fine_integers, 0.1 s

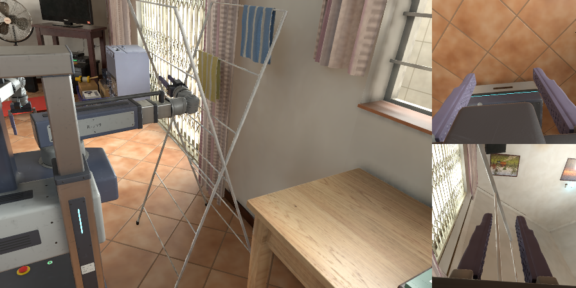R 347 -631 981, 97 9 21, -9 100 0, 32. L 654 -42 694, 0 0 -100, 0 -100 0, 80. Camera -990 -148 1343, 78 -45 -43, -47 -88 5
34686,-63092,98115,-661,13593,768,3229,65415,-4200,69407,-31416,10,-2,8000

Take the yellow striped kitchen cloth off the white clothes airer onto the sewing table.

34534,-68687,98082,-446,13598,519,3229,65411,-4192,69393,-31423,10,-2,8000
